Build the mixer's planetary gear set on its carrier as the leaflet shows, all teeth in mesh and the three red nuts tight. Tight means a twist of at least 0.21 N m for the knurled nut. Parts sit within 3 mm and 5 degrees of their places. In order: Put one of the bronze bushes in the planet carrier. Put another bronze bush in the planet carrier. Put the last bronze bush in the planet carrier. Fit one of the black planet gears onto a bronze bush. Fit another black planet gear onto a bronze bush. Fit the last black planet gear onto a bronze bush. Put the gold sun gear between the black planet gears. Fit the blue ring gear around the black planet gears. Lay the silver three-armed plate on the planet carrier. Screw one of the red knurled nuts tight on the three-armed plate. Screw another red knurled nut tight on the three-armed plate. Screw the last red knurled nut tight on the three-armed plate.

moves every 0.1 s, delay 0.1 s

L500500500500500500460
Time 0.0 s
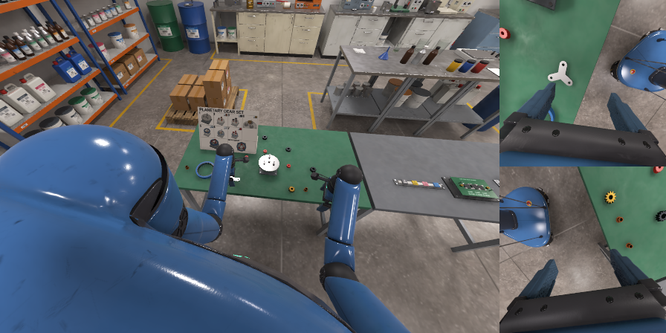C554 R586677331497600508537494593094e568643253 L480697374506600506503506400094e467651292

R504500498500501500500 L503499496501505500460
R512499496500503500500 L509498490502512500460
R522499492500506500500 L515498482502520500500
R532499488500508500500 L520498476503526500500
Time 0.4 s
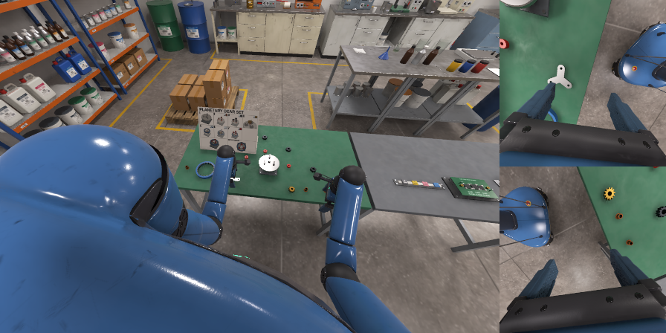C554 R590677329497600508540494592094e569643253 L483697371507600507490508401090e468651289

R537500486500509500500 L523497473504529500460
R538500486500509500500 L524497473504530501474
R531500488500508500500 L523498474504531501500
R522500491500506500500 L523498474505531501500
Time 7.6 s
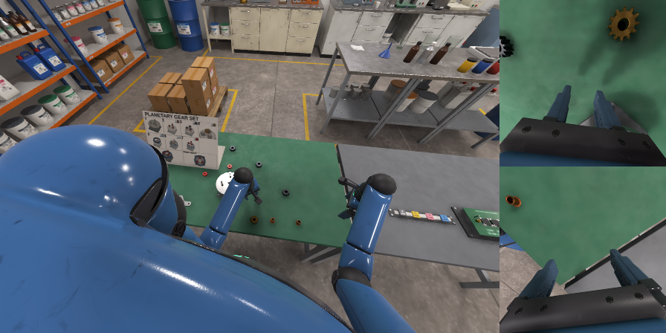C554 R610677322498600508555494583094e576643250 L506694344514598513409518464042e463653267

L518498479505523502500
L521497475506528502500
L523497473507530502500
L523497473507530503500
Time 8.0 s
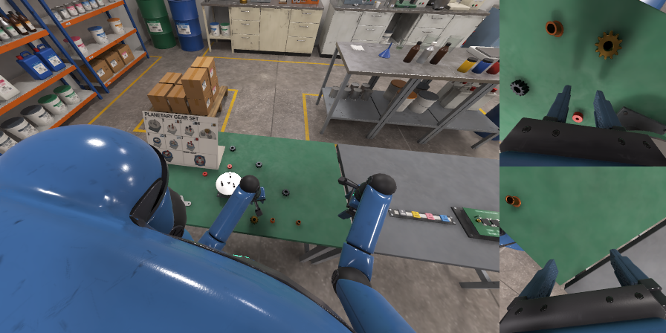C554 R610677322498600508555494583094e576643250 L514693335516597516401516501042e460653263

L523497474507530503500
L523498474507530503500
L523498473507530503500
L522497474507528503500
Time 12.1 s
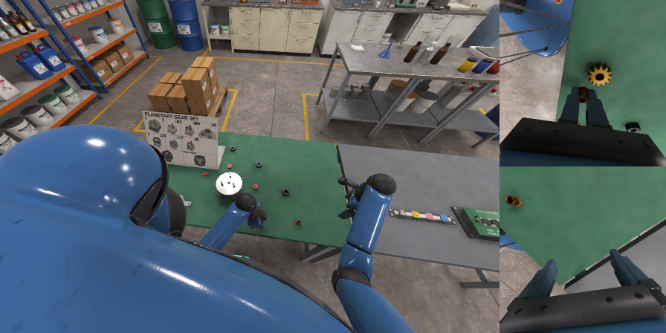C554 R610677322498600508555494583094e576643250 L517694311529596499503500600017e449650251

L477472536499478503500
L474473540500476503500
L473474541500475502500
L472478543500473502500
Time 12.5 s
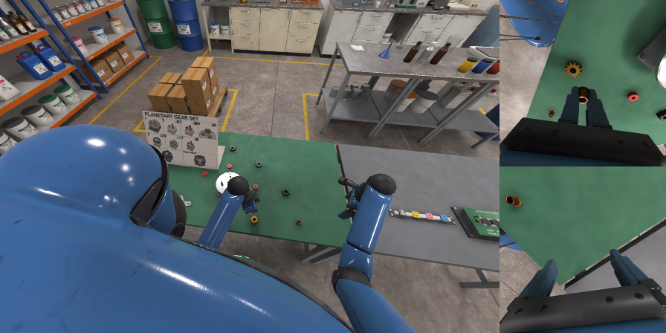C554 R610677322498600508555494583094e576643250 L508681325525597506473501596017e457652255

L471482545501472502500
L470487547501471501500
L469492547501471500500
L469498547502471500500
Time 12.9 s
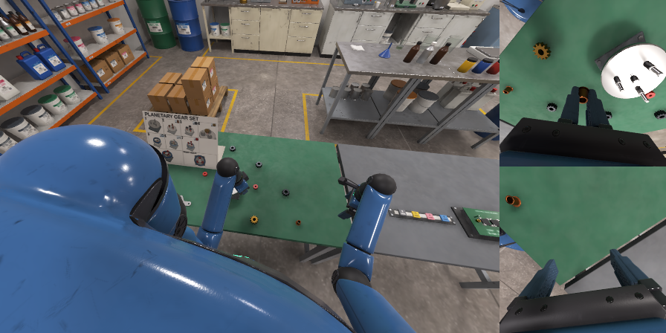C554 R610677322498600508555494583094e576643250 L495673344519597515436501577017e464653267

L469502546503472500500
L474503540503476500500
L479502531502480499500
L487501520502487499500
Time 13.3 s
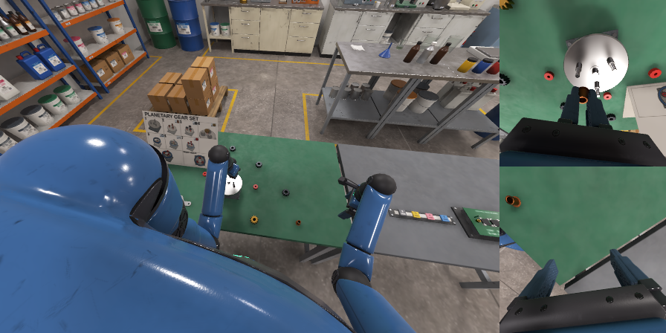C554 R610677322498600508555494583094e576643250 L483673363512596524411500546017e466653278

L492501511501493500500
L497500505501497500500
hold
L500500500
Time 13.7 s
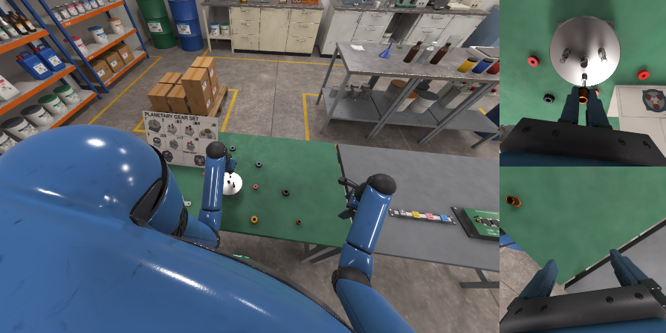C554 R610677322498600508555494583094e576643250 L478674369510596527406500534017e466652282

hold
L500501500
L499505499
L499510498
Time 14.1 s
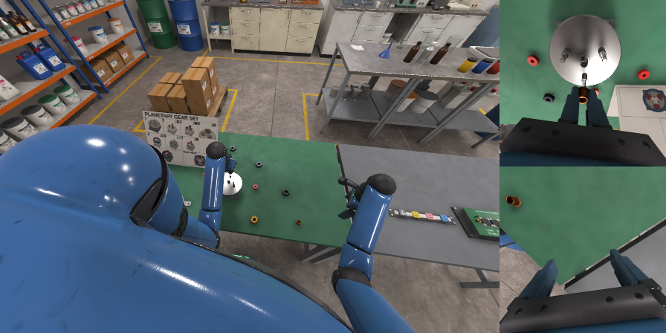C554 R610677322498600508555494583094e576643250 L478674369510596528406500534017e466652281

L499513499
L499513499
L499510499
L500507500
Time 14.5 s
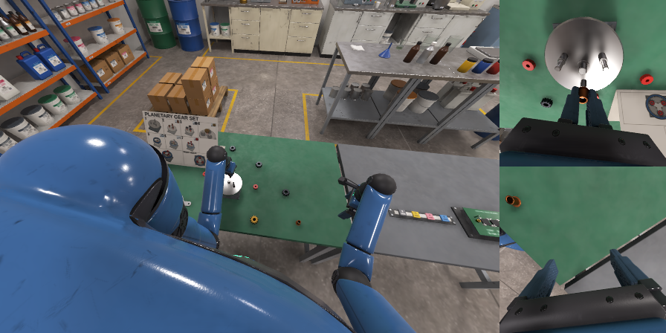C554 R610677322498600508555494583094e576643250 L478680369510596528406500534017e465653279

L500505500
L500504500
hold
hold
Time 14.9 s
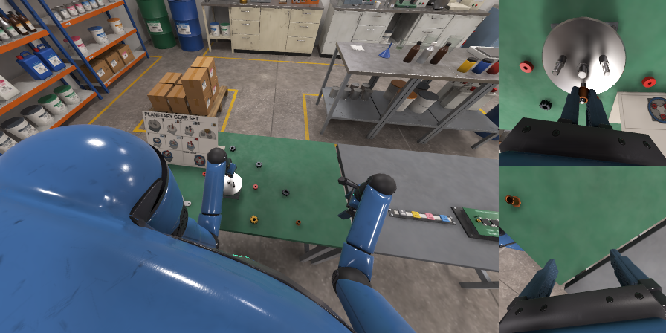C554 R610677322498600508555494583094e576643250 L478682369510596528406500534017e465653278

L500500500
hold
L500500500
L500504500
L500508500
L500510499
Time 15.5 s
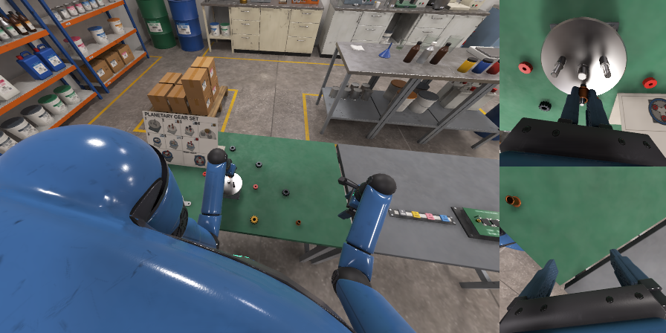C554 R610677322498600508555494583094e576643250 L478684369510596528406500534017e465653278

L500510499500500500514
L500506500500500500508
hold
hold
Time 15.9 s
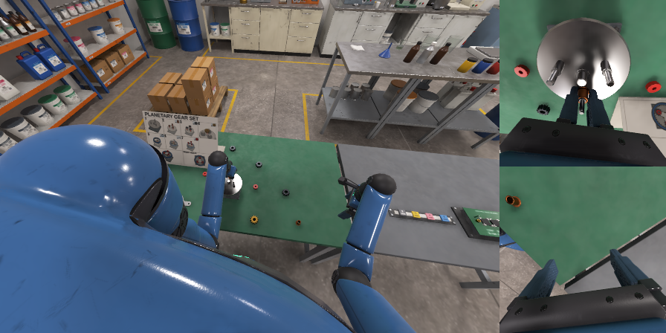C554 R610677322498600508555494583094e576643250 L478687369510596528406500534027e465653276

L500498500
L500489499
L501477499500500500517
L506469496500501500500
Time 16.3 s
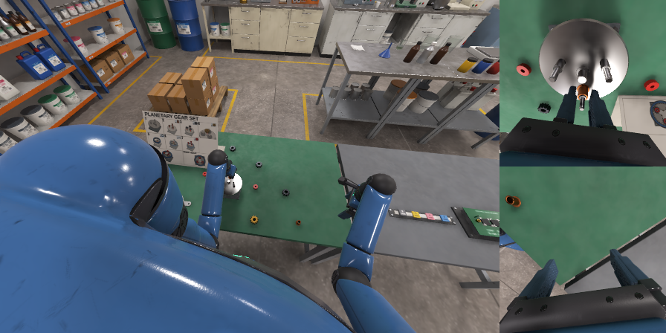C554 R610677322498600508555494583094e576643250 L478684369510596527406500534025e465653277

L512468492499503500500
L521477486499506500500
L530488480499509501500
L538501474499511501500
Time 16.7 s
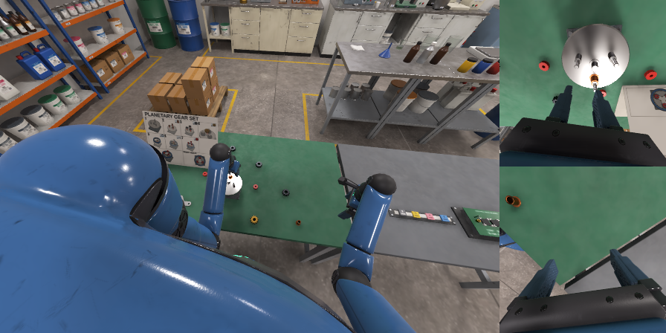C554 R610677322498600508555494583094e576643250 L485672364511596526408500540042e466653279

L543509471499512500500
L545513469499513500500
L546514469499513500500
L545515469499513499500
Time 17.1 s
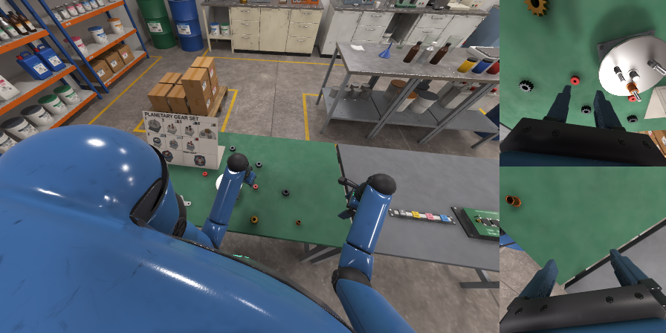C554 R610677322498600508555494583094e576643250 L504676351514596523417499556042e466653273

L546514470500513499500
L546514469500513499500
L546514469499513499500
L546515469499513499500
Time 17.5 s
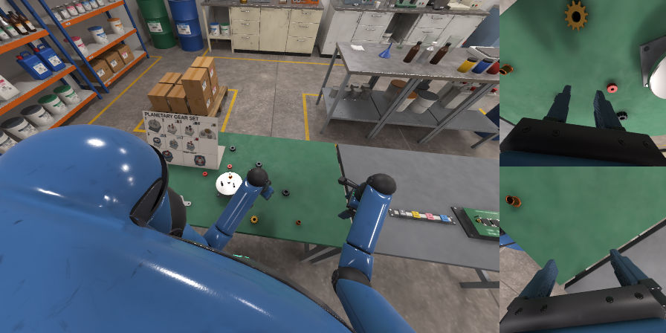C554 R610677322498600508555494583094e576643250 L524682338518596519429499571042e464653270

L546514470500513499500
L546514469500513499500
L546514469500513498500
L546514470500513498500
